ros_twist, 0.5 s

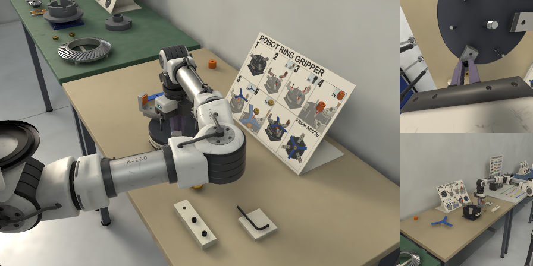R 674 237 130, 1 0 -100, 98 17 1, 11. Base. Camera 276 -556 796, 41 68 -61, 86 -51 1

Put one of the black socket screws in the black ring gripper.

twist: {linear: {x: 0.000, y: 0.000, z: 0.000}, angular: {x: 0.01, y: 0.00, z: -0.04}}
gripper: {position: 0.023}
cmd_vel: {linear: {x: 0.000, y: 0.000}, angular: {z: 0.000}}
